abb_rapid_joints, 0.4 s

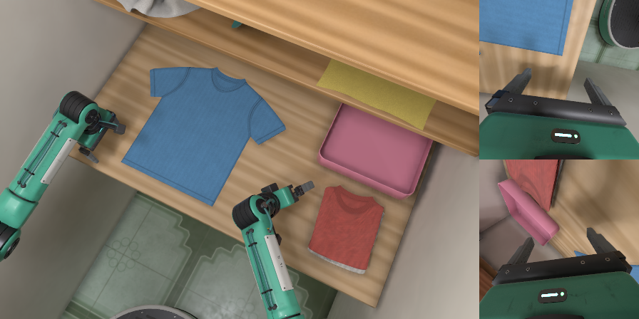R joints 34 27 -51 83 -2 -73 6, 713 -272 118, 63 -36 -69, -40 61 -68, 110. L joints 32 16 -15 76 22 -104 -83, 652 291 125, -1 0 -100, -100 8 1, 110. Torso joints 823. Base. Camera 348 -290 1265, 33 16 -93, 38 -93 -2
T_ROB_R: MoveAbsJ [33.9,27.5,-51.0,83.5,-2.5,-73.4,6.0], vmax, fine, tool0;
T_ROB_R: g_MoveTo 110.0;
T_ROB_L: MoveAbsJ [31.8,15.8,-15.5,76.4,22.1,-104.1,-83.4], vmax, fine, tool0;
T_ROB_L: g_MoveTo 110.0;
Set_torso [822.7];
Set_base [0.0,0.0,0.0];

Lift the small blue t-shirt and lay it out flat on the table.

T_ROB_R: MoveAbsJ [32.1,25.5,-44.7,83.9,5.3,-81.9,10.4], vmax, fine, tool0;
Set_base [0.0,0.2,0.0];
